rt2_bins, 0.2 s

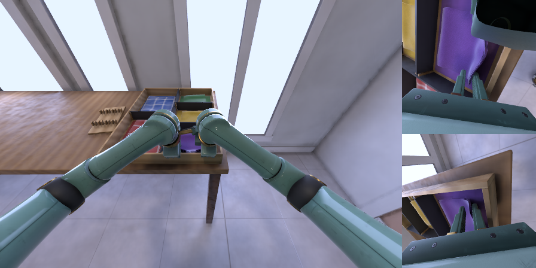R 590 -19 39, 45 5 -89, -90 2 -45, 16. L 587 91 39, 45 -5 -89, -89 -3 -45, 16. Base. Head 0 42. Camera 220 0 447, 74 0 -67, 0 -100 0

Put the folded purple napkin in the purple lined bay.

0 125 128 134 128 128 128 217 125 128 134 128 128 128 217 128 128 128 128 128
